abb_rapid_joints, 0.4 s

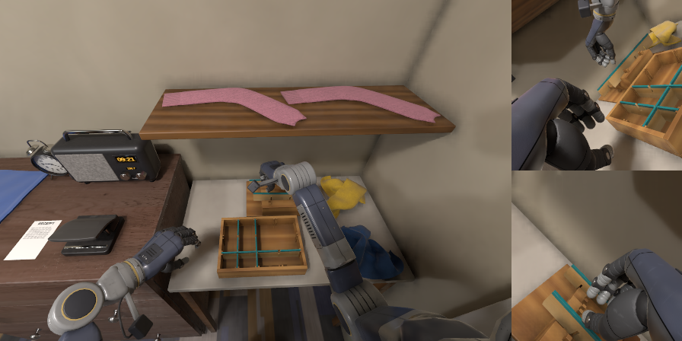R joints 4 30 -23 87 8 -67 6, 602 -68 921, 18 6 -98, 95 26 19, 15, tips 14 32 125, 21 62 125, 4 62 125, -13 62 122, -28 64 110. L joints 9 -20 15 128 60 -72 -59, 369 152 937, 37 -29 -88, -70 54 -47, 29, tips 15 -25 124, 21 -69 125, 4 -69 125, -12 -70 122, -28 -72 109. Torso joints 609. Base. Head -3 44. Camera 114 -4 1474, 71 -4 -70, -5 -100 0
T_ROB_R: MoveAbsJ [3.5,30.3,-22.9,86.8,7.6,-66.8,6.4], vmax, fine, tool0;
T_ROB_R: g_MoveTo 14.7;
T_ROB_R: Set_thumb [14.5,31.9,124.7];
T_ROB_R: Set_index [21.0,61.5,125.3];
T_ROB_R: Set_middle [3.9,61.6,125.3];
T_ROB_R: Set_ring [-12.7,61.7,121.6];
T_ROB_R: Set_little [-27.9,63.9,109.6];
T_ROB_L: MoveAbsJ [9.0,-20.5,14.8,127.9,60.4,-71.6,-59.3], vmax, fine, tool0;
T_ROB_L: g_MoveTo 29.1;
T_ROB_L: Set_thumb [15.1,-25.0,124.1];
T_ROB_L: Set_index [21.0,-69.1,125.2];
T_ROB_L: Set_middle [4.1,-69.0,125.3];
T_ROB_L: Set_ring [-12.5,-70.0,121.7];
T_ROB_L: Set_little [-27.7,-71.8,109.2];
Set_torso [608.8];
Set_base [0.0,0.0,0.0];
Set_head [-3.1,44.4];

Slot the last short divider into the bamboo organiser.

T_ROB_R: MoveAbsJ [-0.2,39.7,-21.2,72.6,4.2,-65.6,13.5], vmax, fine, tool0;
T_ROB_R: g_MoveTo 14.2;
T_ROB_R: Set_thumb [14.6,31.9,124.7];
T_ROB_R: Set_index [21.0,61.6,125.3];
T_ROB_R: Set_middle [3.1,61.3,125.2];
T_ROB_R: Set_ring [-12.6,61.3,121.8];
T_ROB_R: Set_little [-27.9,64.0,109.5];
T_ROB_L: MoveAbsJ [9.0,-20.5,14.8,127.9,60.5,-71.7,-59.3], vmax, fine, tool0;
T_ROB_L: g_MoveTo 29.3;
T_ROB_L: Set_thumb [15.2,-24.7,124.1];
T_ROB_L: Set_index [21.0,-69.3,125.2];
T_ROB_L: Set_middle [4.1,-68.9,125.4];
T_ROB_L: Set_ring [-12.5,-69.9,121.7];
T_ROB_L: Set_little [-27.6,-71.7,109.2];
Set_base [0.0,0.1,0.0];
